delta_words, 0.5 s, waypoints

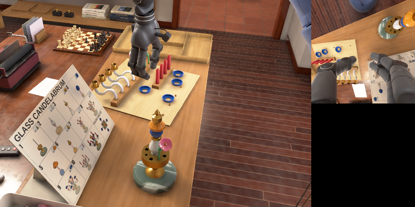R -10 543 931, 6 99 11, -55 12 -83, 37, tips 0 -31 177, 15 29 178, -15 30 178. Base. Camera 861, 2 59 80, 100 -3 0

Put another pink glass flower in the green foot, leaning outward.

R left 39 down 42 away 196 tipaway 2 cw 21 tipright 1 open 1t500500500i500501500m500500500 B500500500
